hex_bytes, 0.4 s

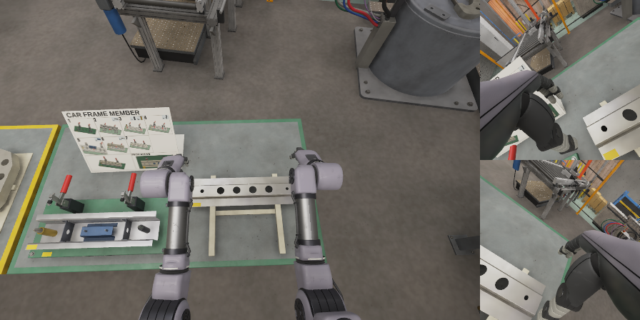R 206 766 335, -4 100 0, -4 0 100, 96, tips 15 -12 123, 26 102 126, 5 106 125, -11 40 66, -27 38 60. L -205 767 315, 4 100 0, 5 0 -100, 72, tips 15 -3 124, 24 -90 126, 5 -90 125, -11 -40 66, -27 -37 59. Base. Head 0 64. Camera 985, 0 90 44, 100 0 0

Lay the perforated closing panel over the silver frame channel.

8008008008008008000008008008008008008008008008008008008008008008008008008008008008004018008008008008008008008008008008008008008008008087A2800800800
